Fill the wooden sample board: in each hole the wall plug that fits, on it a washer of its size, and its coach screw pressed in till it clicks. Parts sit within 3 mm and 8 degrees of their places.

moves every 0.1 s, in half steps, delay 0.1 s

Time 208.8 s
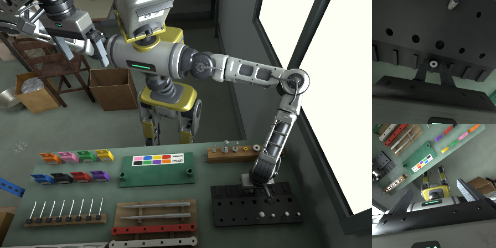C554 R426587372500600500406500533110e369566401 L554718321500600500400500495025e578621374

hold
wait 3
L500494500
L500486500
L500474500
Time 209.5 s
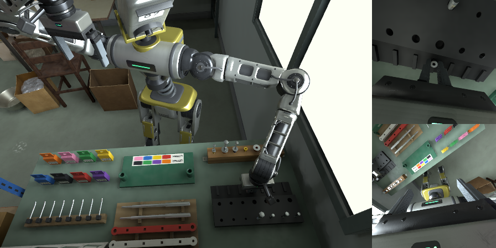C554 R426587372500600500406500533110e369566401 L554717321500600500400500495017e578621375

L500466500
L501456507
L501448518
L497446530502500501500
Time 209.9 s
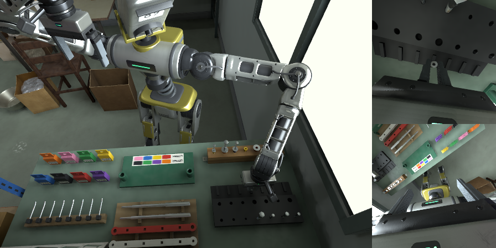C554 R426587372500600500406500533110e369566401 L554709322500600500400500495017e579614379

L496450542
L499458555e505450546
L499468564e500450547
L497482567
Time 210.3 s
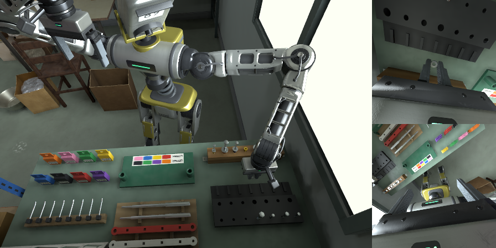C554 R426587372500600500406500533110e369566401 L553699330500600500400500495017e580606385

L498494570
L500500571
L500504571
L499508564
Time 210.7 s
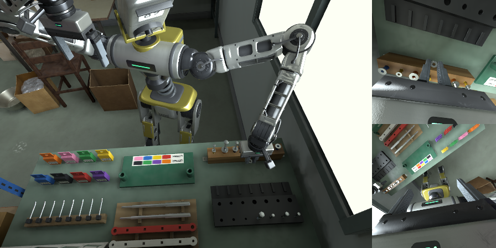C554 R426587372500600500406500533110e369566401 L553697346500600500400500495017e579595394

L497510554
L498510543
L497508534
L498506523
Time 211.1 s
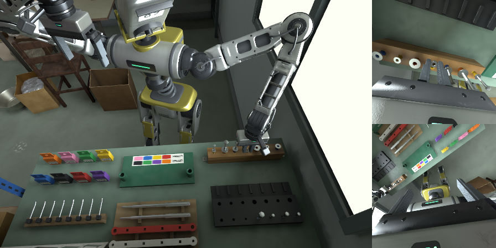C554 R426587372500600500406500533110e369566401 L552699358500600500400500495017e577589398

L500502513
hold
hold
hold
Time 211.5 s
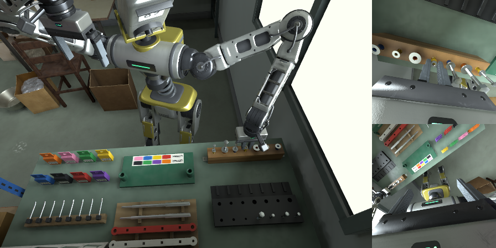C554 R426587372500600500406500533110e369566401 L552699361500600501400500495017e576588399

L501504503
L501506503
L501506503
L501504503
hold
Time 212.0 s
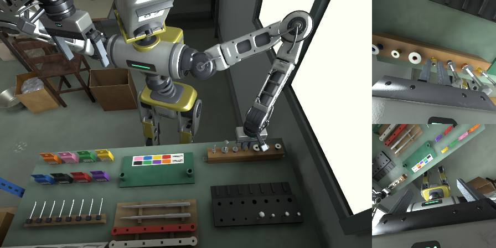C554 R426587372500600500406500533110e369566401 L552700362500600501400500495017e576589399

hold
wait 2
L501502498
L501504498
L501504498
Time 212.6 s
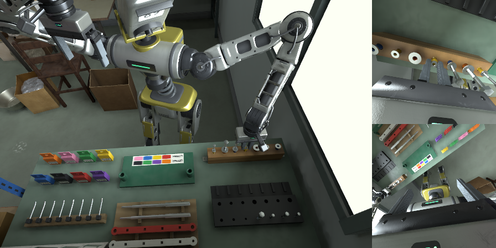C554 R426587372500600500406500533110e369566401 L552701362500600501400500495017e576589399

L500504500
L500504500
L500506500
L500500500
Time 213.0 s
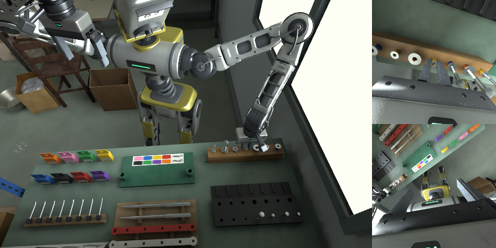C554 R426587372500600500406500533110e369566401 L553701362500600500400500495017e577589398

hold
hold
hold
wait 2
L500500500500500500515
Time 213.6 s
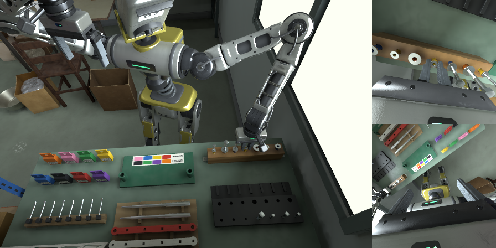C554 R426587372500600500406500533110e369566401 L552701362500600501400500495017e577589398

L500500500500500500509
hold
L500494500
L498484499
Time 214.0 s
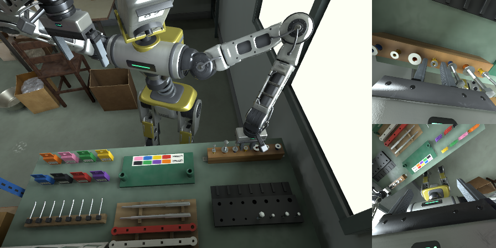C554 R426587372500600500406500533110e369566401 L552701362500600501400500495032e577589398

L499472493
L500462480
L502468457
L506484435
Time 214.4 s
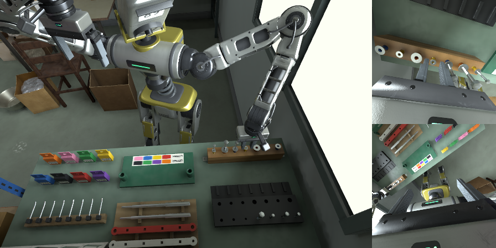C554 R426587372500600500406500533110e369566401 L553694357500600500400500495026e575586400

L508496422
L511500419
L516500419
L517500420
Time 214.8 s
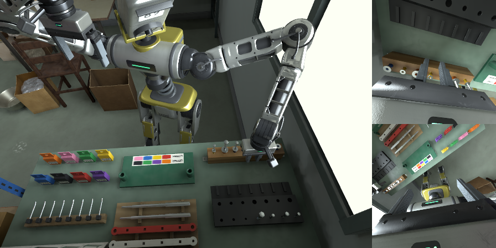C554 R426587372500600500406500533110e369566401 L555693339500600501400500495026e578595392

L519500421
L521500422
L521500422
L520500423
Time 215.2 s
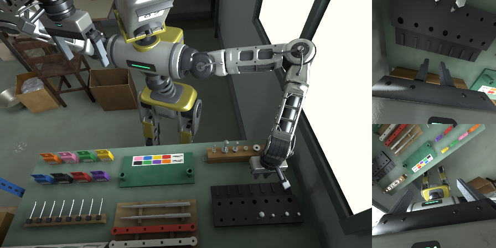C554 R426587372500600500406500533110e369566401 L559693324500600501400500495026e579603385

L521500422498502499500
L520500419
L518506423
L517516426
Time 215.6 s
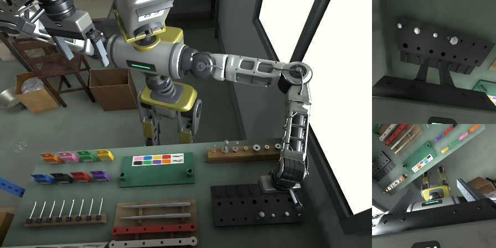C554 R426587372500600500406500533110e369566401 L564694307499600501400499496026e578617376

L512528442
L506536459
L503530475
L500518485
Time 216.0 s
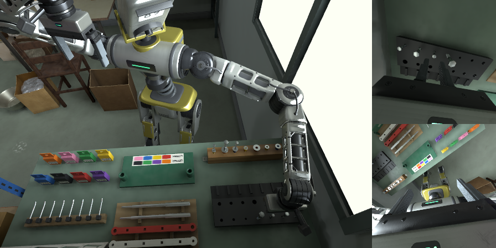C554 R426587372500600500406500533110e369566401 L566700295499600501400499496026e573632365

L501510494
hold
hold
hold
L500504500
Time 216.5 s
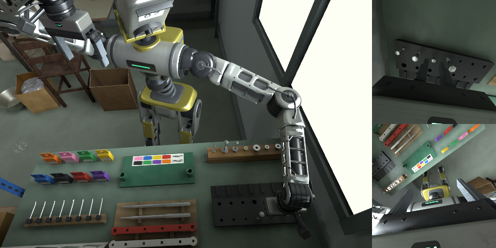C554 R426587372500600500406500533110e369566401 L566702294500600500400500496026e572633365

L502510501
L502518501
L500520500
L501516498
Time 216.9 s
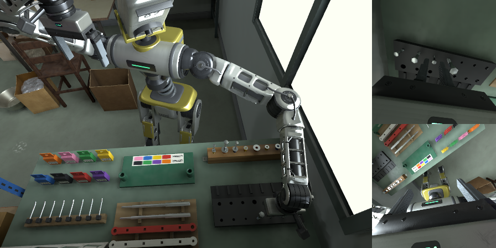C554 R426587372500600500406500533110e369566401 L566705294500600500400500496026e572634364

L501510498
L500506500
hold
hold
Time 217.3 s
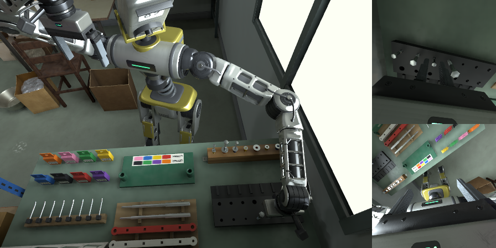C554 R426587372500600500406500533110e369566401 L566707294500600500400500496026e571635364

L500500500500500500474
hold
hold
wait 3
L500492500
